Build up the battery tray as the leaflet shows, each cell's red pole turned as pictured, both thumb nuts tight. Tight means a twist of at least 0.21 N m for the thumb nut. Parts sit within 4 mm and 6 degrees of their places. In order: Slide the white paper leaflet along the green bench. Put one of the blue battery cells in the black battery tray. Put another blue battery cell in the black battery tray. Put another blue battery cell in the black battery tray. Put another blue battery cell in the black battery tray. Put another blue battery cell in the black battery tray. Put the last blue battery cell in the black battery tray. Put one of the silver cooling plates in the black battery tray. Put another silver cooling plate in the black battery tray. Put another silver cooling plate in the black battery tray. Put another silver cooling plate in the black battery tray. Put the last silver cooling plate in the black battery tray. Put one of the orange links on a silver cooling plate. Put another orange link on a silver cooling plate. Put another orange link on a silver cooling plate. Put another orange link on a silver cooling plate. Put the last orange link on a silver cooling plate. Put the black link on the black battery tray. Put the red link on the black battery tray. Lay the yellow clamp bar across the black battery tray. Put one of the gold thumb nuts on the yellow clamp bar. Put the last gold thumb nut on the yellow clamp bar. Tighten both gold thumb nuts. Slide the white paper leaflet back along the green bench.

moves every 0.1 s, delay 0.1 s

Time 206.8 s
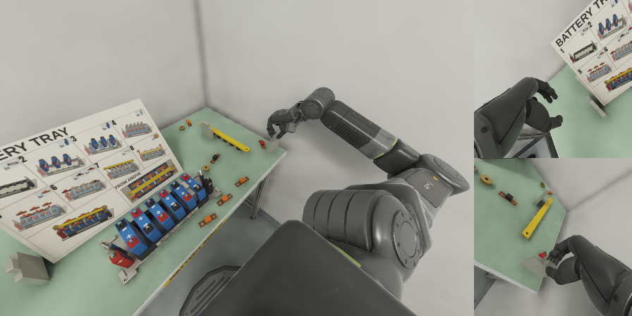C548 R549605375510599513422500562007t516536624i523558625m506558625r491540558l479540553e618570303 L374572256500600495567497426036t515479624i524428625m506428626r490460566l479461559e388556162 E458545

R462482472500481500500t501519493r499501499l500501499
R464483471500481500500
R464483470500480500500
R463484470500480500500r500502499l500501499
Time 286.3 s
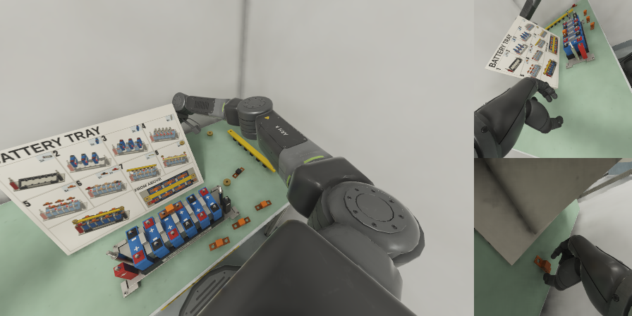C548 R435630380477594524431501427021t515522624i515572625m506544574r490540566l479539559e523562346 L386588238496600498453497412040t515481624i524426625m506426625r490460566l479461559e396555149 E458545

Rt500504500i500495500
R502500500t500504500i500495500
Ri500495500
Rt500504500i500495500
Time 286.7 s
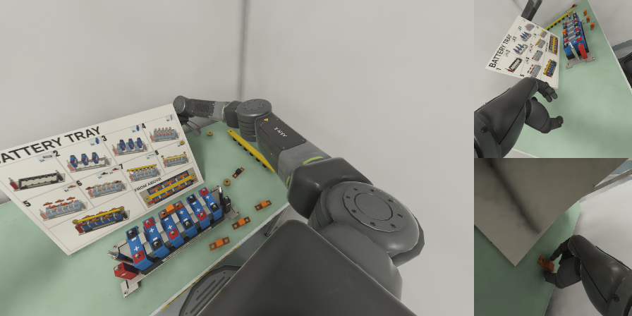C548 R434631380477594524431501427013t515527624i515566626m506544574r490540566l479539559e523563346 L386588238496600498453497412040t515481624i524426625m506426625r490460566l479461559e396555150 E458545

Rt500504500i500494500
Rt500504500i500494500
Rt500500499i500498500
Rt500506498i501493497m500500499r500500499
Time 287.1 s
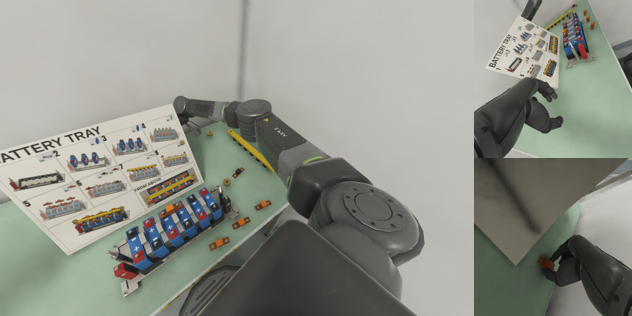C548 R435632380477594524431501427007t515530625i515561626m506544574r490540566l479539559e523563346 L386588238496600498453497412040t515481624i524426625m506426625r490460566l479461559e396555149 E458545

Rt501513496i502487495m500500497r500500497l500500498
Rt502518495i503484494l501500497
Rm500500497r500500497
R501496500m500500497r500500497l501501497
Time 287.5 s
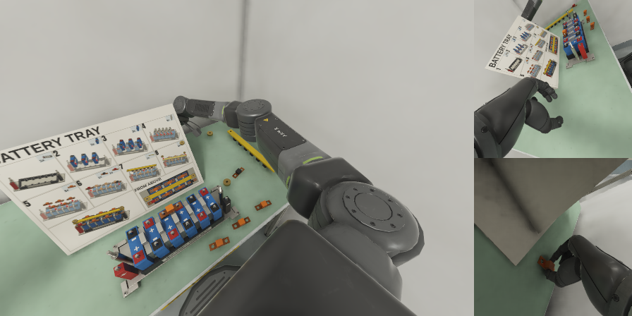C548 R435632380477594524431501427005t515531624i516559625m507544572r490540564l479539557e523563346 L386588238496600498453497412040t515481624i524426625m506426625r490460566l479461559e396555149 E458545

R502492500i502484494m500500497r500500497
R503482500m500500497r500500497l500500498e505487503
R505472501500501500500m500500497r500500497l500500498
R511461504499505499500
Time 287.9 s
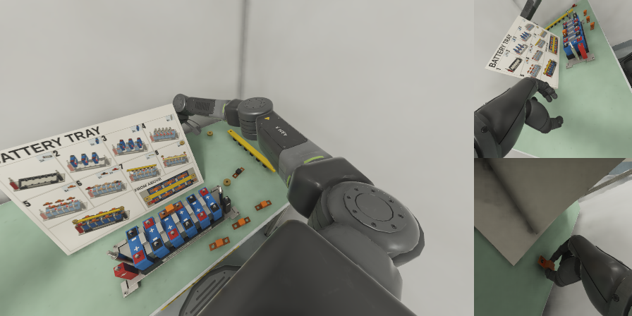C548 R435628380477594524431501427005t515532624i516559625m507544568r490540560l479540554e524561346 L386588238496600498453497412040t515481624i524426625m506426625r490460566l479461559e396555149 E458545

R520458506497509498500m500500497r500501498l500501498
R530465511496513498500e532473507
R537476514495517497500m500500497r500501498e535478506
R541486514495519497500e538484504
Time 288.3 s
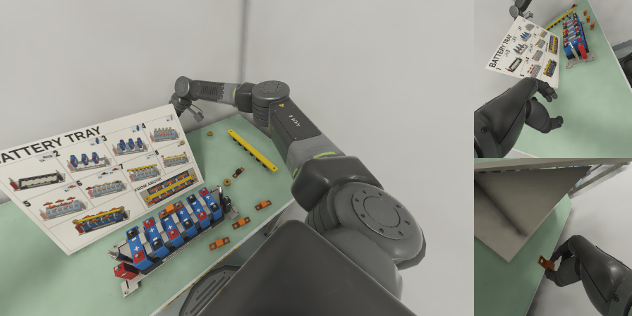C548 R442613382482595524423501436005t515532624i516559625m507544565r490541558l479541552e534550349 L386588238496600498453497412040t515481624i524426625m506426625r490460566l479461559e396555149 E458545

R540492510496518497500m500501498r499501499l500501499e537487502
R538494503497519498500e539486500
R536495497498519499500e541485497 L501499499
R533494491499519500500r500502499e541482494
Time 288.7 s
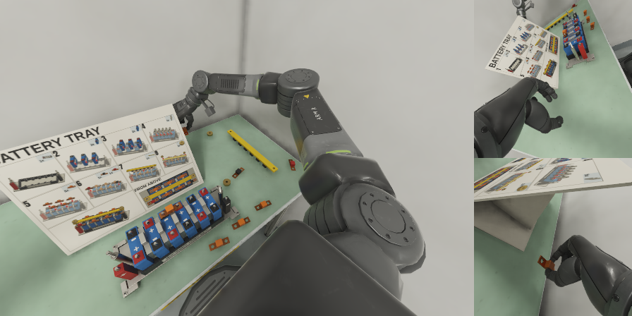C548 R459609385492597521409501459005t515532624i516559625m507545563r490541557l478541551e550544350 L386588238496600498453497412040t515481624i524426625m506426625r490460566l479461559e396555149 E458545

R531493487500519500500
R530495482501520500500
R528496479502520500500e535491490
R527496475502519500500e533503491
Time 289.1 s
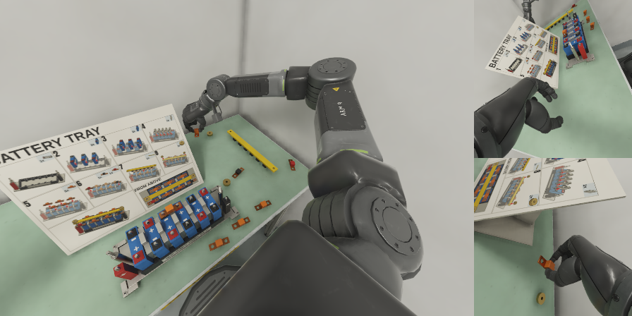C548 R472607381498597523401501486005t515532624i516559625m507545563r490543556l478542551e566537347 L386588238496600498453497412040t515481624i524426625m506426625r490460566l479461559e395555150 E458545

R525496474502519499500e528507492
R522495473503520500500e522502492
R519496471503520499500e516500494
R515496467503520499500
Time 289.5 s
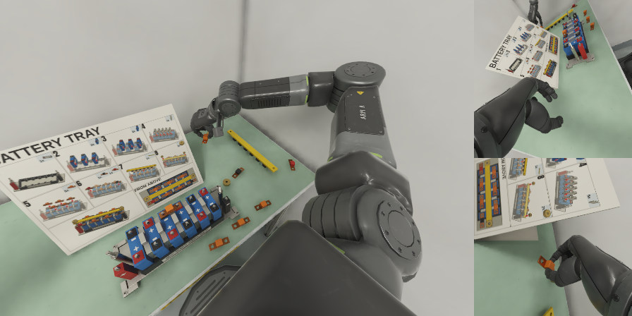C548 R482606370505596527401501514005t515532624i516559625m507545563r490543556l478542551e578538343 L386588238496600498453497412040t515481624i524426625m506426625r490460566l479461559e395555150 E458545

R511495462503520499500
R503493457503519499500
R496494451502519498500
R486495450501517498500
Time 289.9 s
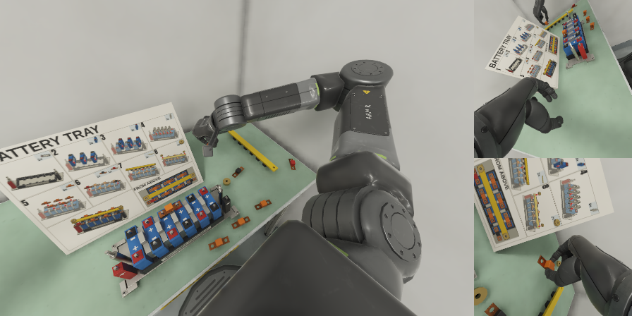C548 R486603354513595528409500541005t515532624i516559625m507545563r490543556l478542551e578536343 L386587238496600498453497412040t515481624i524426625m506426625r490460566l479461559e395554149 E458545

R478495449501514498500e429479511
R473497449500511499500e422481505
R471497451500509499500e421483497
R470498451499508499500e421482488
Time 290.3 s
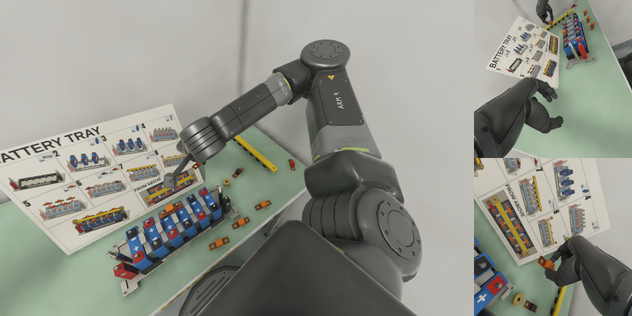C548 R478602334520594527419500559005t515532624i516559625m507545563r490543556l478542551e551529348 L386588238496600499453497412040t515481624i524426625m506426625r490460566l479461559e395555150 E458545

R469497452499508500500e424485480
R470498451500508500500e427492475
R470499450500508500500e431500472
R470499452500508500500e437502467
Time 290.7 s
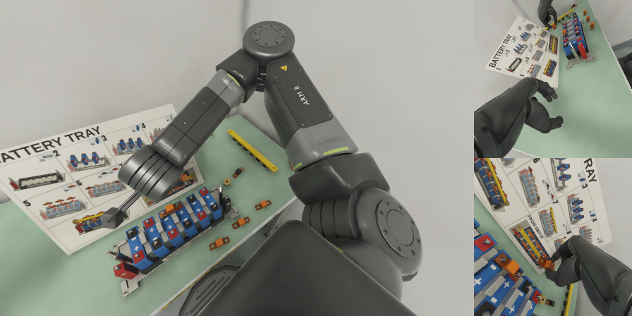C548 R465601313523594524427501568005t515532624i516559625m507545563r490543556l478542551e519523341 L386588238496600498453497412040t515481624i524426625m506426625r490460566l479461559e396555150 E458545

R470499455499507500500
R471501458499507500500e452511467
R474504463500506500500e459523473
R482509473500504501500e470529481
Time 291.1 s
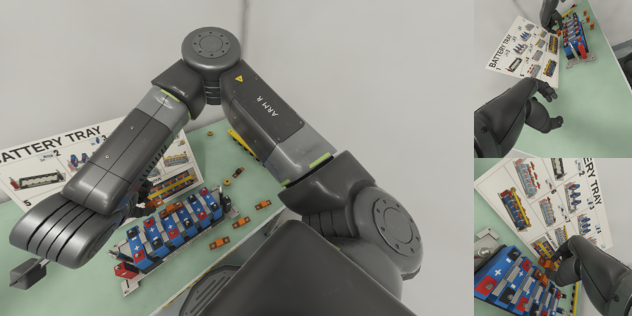C548 R453601294526594521435501576005t515532624i516559625m507545563r490543556l478542551e496526327 L386588238496600498453497412040t515481624i524426625m506426625r490460566l479461559e396555150 E458545

R491512485500503501500e482525489
R497508495e492513495
R501504499e496504496
hold
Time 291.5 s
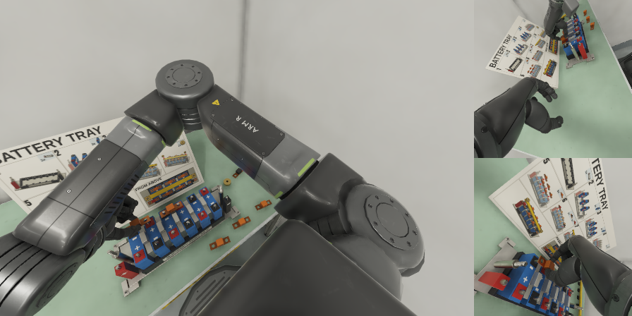C548 R447606286527594520439501579005t515532624i516559625m507545563r490543556l478542551e487535322 L387588238496600499453497412040t515481624i524426625m506426625r490460566l479461559e396555150 E458545

R501500500
hold
hold
R502500500501498501500e499504500
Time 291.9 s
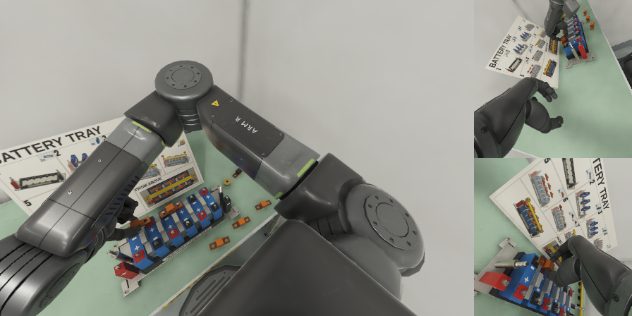C548 R447606286526594520438501579005t515532624i516559625m507545563r490543556l478542551e487535322 L386588238496600498453497412040t515481624i524426625m506426625r490460566l479461559e396555150 E458545

R502500500502496502500e499508501
R502501500
R502501500501499501500e499509501
hold
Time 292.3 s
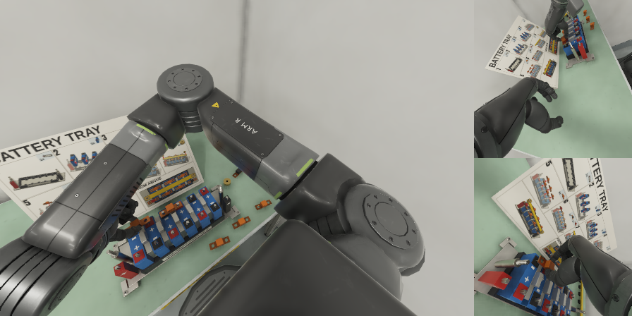C548 R447606286524594522436499576005t515532624i516559625m507545563r490543556l478542551e487537322 L387588238496600498453497412040t515481624i524426625m506426625r490460566l479461559e396555150 E458545

R501501500
R501502501
R501503500
R501503500
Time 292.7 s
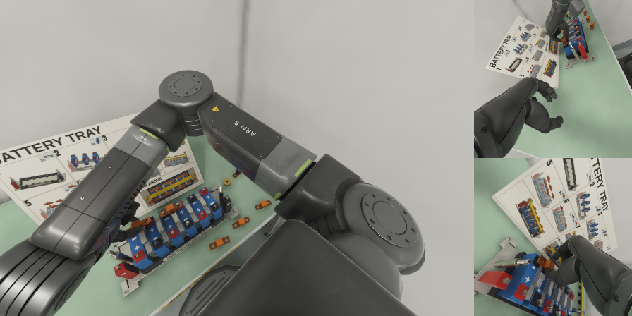C548 R447607286524594523435498576005t515532624i516559625m507545563r490543556l478542551e487539323 L386588238496600498453497412040t515481624i524426625m506426625r490460566l479461559e396555150 E458545

R501503500
hold
R501502500
hold
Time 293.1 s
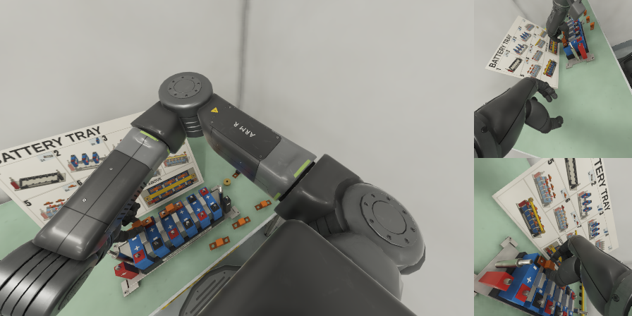C548 R447609286524594523436498576005t515532624i516559625m507545563r490543556l478542551e487540323 L386588238496600498453497412040t515481624i524426625m506426625r490460566l479461559e396555150 E458545

hold
hold
R502500500
hold
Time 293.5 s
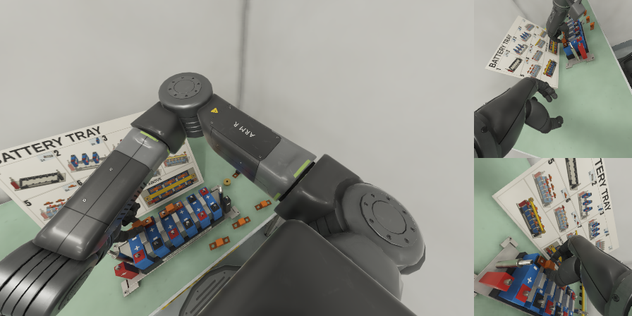C548 R447609286524594523436498576005t514532624i516560625m507545563r490543556l478542551e487540323 L386588238496600498453497412040t515481624i524426625m506426625r490460566l479461559e396555150 E458545

hold
R502502500e499506500
R502503500e499512501
R502504500e499513501
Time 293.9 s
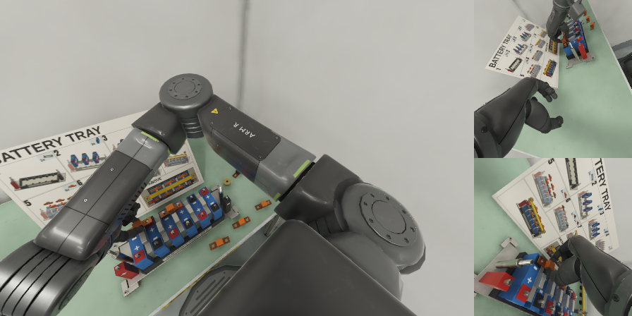C548 R447609286524594523436498576005t514533624i515560626m507545563r490543556l478542551e487541323 L386588238496600498453497412040t515481624i524426625m506426625r490460566l479461559e396555150 E458545

R502505500e499512500
Rt505514496
Rt504510497i502487495
R502503501t502503500i501495499
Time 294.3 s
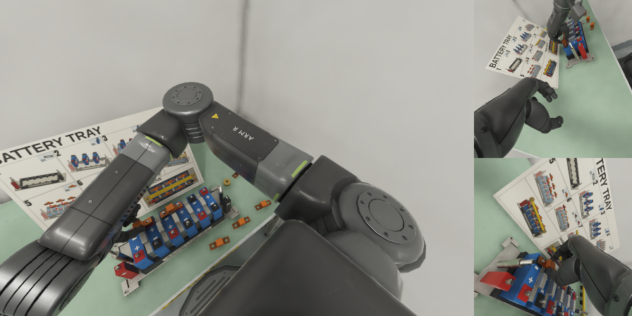C548 R447610286524594523436498576004t513535623i515561626m507545563r490543556l478542551e487545324 L386588238496600499453497412040t515481624i524426625m506426625r490460566l479461559e396555150 E458545

R501502502t500499500i500499500
R500501502t500497501i500500499
R500500503t500496500i500500499
R501498503t501496500i500501499
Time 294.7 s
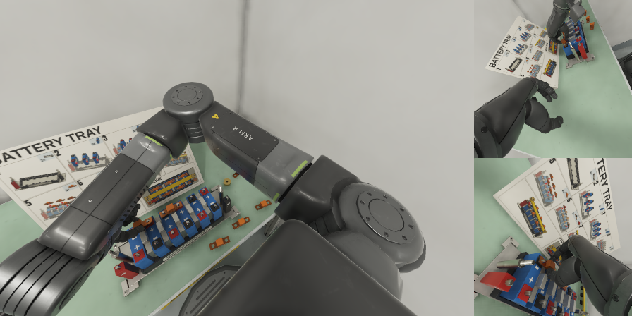C548 R446610286524594523435498576006t512533623i515563626m507545563r490543556l478542551e487545324 L386588238496600498453497412040t515481624i524426625m506426625r490460566l479461559e396555150 E458545

R502495503t501496500i500501500
R503487503i500501500
R506481506499500501500t501495500i500504500m500500501r500499501l500500501e508481506
R516482516498499503500t501492501i500508500m500499505r500498504l500499504e521469516
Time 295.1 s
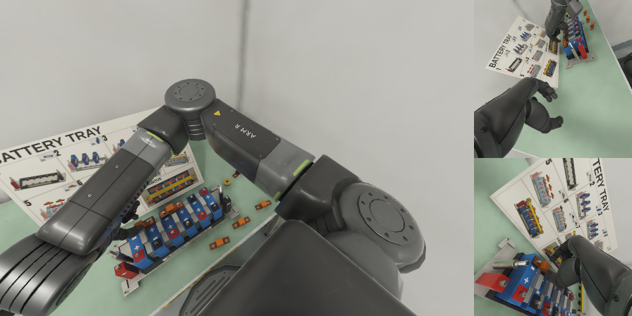C548 R447606287524594523435498576010t513529623i515565625m507545563r490543556l478542551e488543324 L387588238496600498453497412040t515481624i524426625m506426625r490460566l479461559e396555150 E458545

R525487526497498504500m500499504r500499503l500499503e534465524
R528492529496498504500m500498508r500498506l501498505e540466524
R526495527495499504500m499499507r500499504l500500503e540468519
R520498521496499503500t501499500r500500504l500500503e532481514
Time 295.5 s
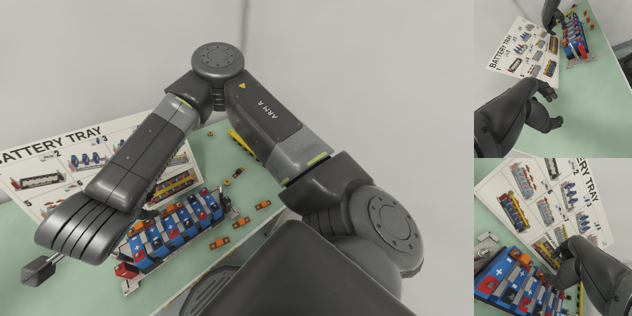C548 R456602297518597519434498575021t514522624i515572625m507543570r490541561l478540556e500531333 L386588238496600499453497412040t515481624i524426625m506426625r490460566l479461559e396555150 E458545

R514498514m500501503r500500503l500500502e522493511
R508498508499499501500
Rr500500502
Rr500500501l501500501
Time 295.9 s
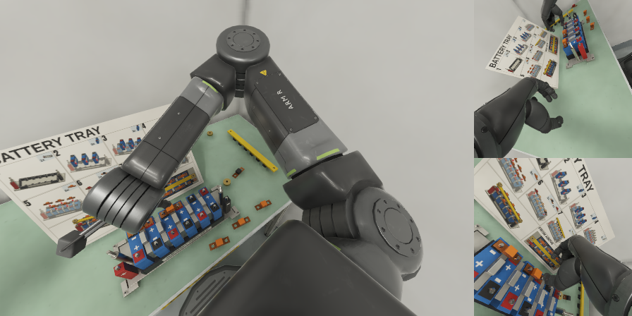C548 R460601302515598516433498574022t515521624i515573625m507544574r490540565l478540558e511525338 L386588238496600499453497412040t515481624i524426625m506426625r490460566l479461559e396555150 E458545

Rr500500501
B500500499
Rl500499501 B496502491
B489506475
B481511458
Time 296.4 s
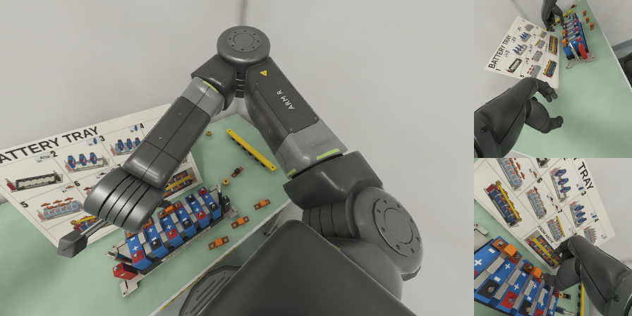C548 R461601302515598515433499574022t515521624i515573625m507544574r490540566l479539559e510525338 L386588238496600498453497412040t515481624i524426625m506426625r490460566l479461559e397555149 E458545

B475515445
B472517438
B470518434
B471517436
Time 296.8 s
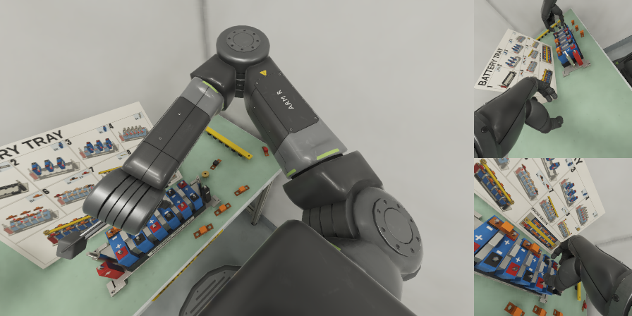C548 R460601302515598516433498574022t515521624i515573625m507544574r490540566l479539560e507525340 L386588238496600499453497412040t515481624i524426625m506426625r490460566l479461559e397554149 E458545

R500500502 B475515443
B480512454
B487508470
B495504488
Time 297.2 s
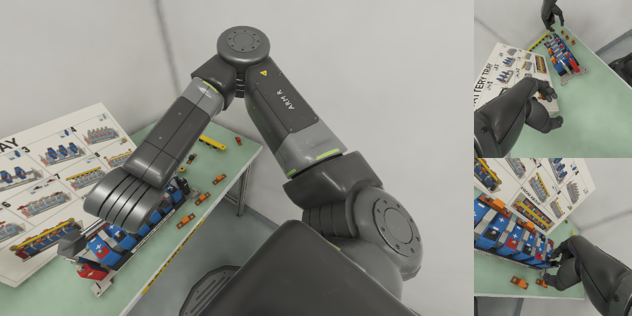C547 R460601302515598516433498574022t515521624i515573625m507544574r490540566l479539560e510525339 L386588238496600499453497412040t515481624i524426625m506426625r490460566l479461559e396555150 E458545

hold
hold
hold
hold
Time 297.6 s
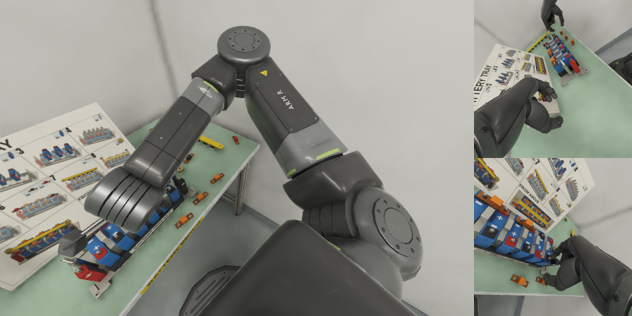C548 R461601302515598516433499574022t515521624i515573625m507544574r490540566l479539560e512525338 L387588238496600498453497412040t515481624i524426625m506426625r490460566l479461559e396555150 E458545

hold
hold
hold
hold
R510502511498499502500
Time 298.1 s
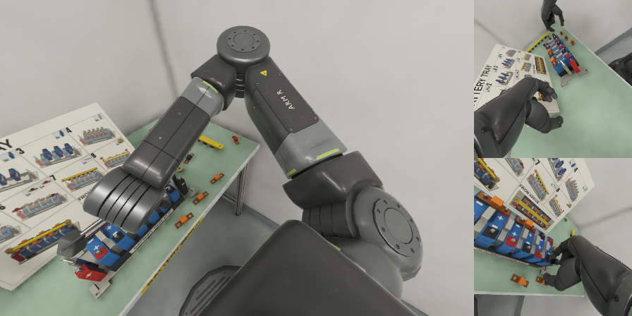C548 R460601302515598516433498574022t515521624i515573625m507544574r490540566l479539560e511525338 L386588238496600499453497412040t515481624i524426625m506426625r490460566l479461559e396555150 E458545

R519505522497498503500
R527508534495498504500
R531510540494498505500e572512523
R535511543494497506500e584516517
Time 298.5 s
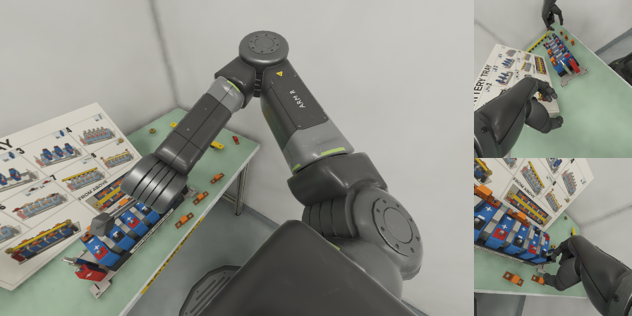C548 R466603310511599512431499573022t515521624i515573625m507544574r490540566l479539560e525528345 L386588238496600499453497412040t515481624i524426625m506426625r490460566l479461559e396555150 E458545

R537512543494497506500e590520508
R536511541494497506500
R534511540494497506500
R531513537495498505500
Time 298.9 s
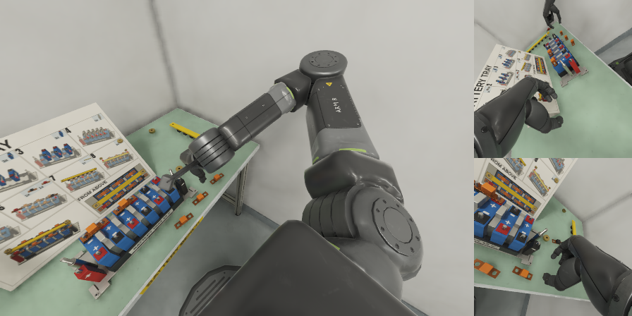C548 R480608326503600503428500570022t515521624i515573625m507544574r490540566l479539560e562536348 L386588238496600499453497412040t515481624i524426625m506426625r490460566l479461559e395555150 E458545

R526516532496498504500
R517518520497499503500
R509518511
R502513504
